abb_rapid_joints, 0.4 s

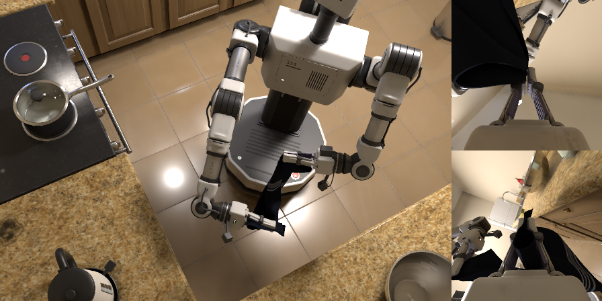R joints 110 -5 51 -88 88 -57, 713 19 1028, -3 100 -2, 44 -1 -90, 2. L joints 153 -6 114 97 -82 6, 523 5 1141, 13 -98 -13, 84 4 55, 2. Torso joints 561. Camera 1111 -108 2317, -42 -6 -91, -29 95 8
T_ROB_R: MoveAbsJ [110.1,-4.8,51.3,-88.0,87.7,-57.4], vmax, fine, tool0;
T_ROB_R: g_MoveTo 2.1;
T_ROB_L: MoveAbsJ [153.1,-5.9,113.5,96.7,-81.7,6.4], vmax, fine, tool0;
T_ROB_L: g_MoveTo 1.9;
Set_torso [560.9];

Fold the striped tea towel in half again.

T_ROB_R: MoveAbsJ [119.5,-4.8,51.1,-87.3,87.1,-78.0], vmax, fine, tool0;
T_ROB_R: g_MoveTo 0.0;
T_ROB_L: MoveAbsJ [140.3,-6.4,118.5,102.6,-86.6,-36.7], vmax, fine, tool0;
T_ROB_L: g_MoveTo 0.0;
